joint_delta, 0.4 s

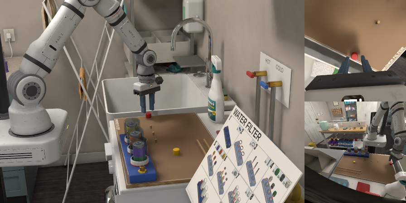R joints -30 34 110 0 35 81, 494 250 52, 0 0 -100, -77 -64 0, 35. Torso joints 525. Base. Camera 450 -1549 708, 3 94 -33, 100 -5 -3

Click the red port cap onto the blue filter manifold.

R502525499500475499500 B500500500
